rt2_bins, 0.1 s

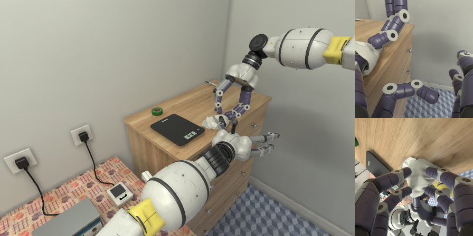R 869 -526 1016, 6 57 -82, -60 -64 -48, 34, tips 30 -18 234, 29 42 235, -29 43 235, -29 -18 235. L 738 -553 941, 30 -93 -22, -94 -32 5, 202, tips 29 125 233, 29 -117 233, -29 35 156, -29 117 235. Camera 308 116 1485, 71 -47 -52, -57 -82 -2

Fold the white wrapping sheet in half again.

0 129 128 126 129 132 128 211 128 128 128 128 128 128 128 128 128 128 128 128 128 128 128 128 128 128 0 128 128 128 128 128 128 128 128 128 128 128 128
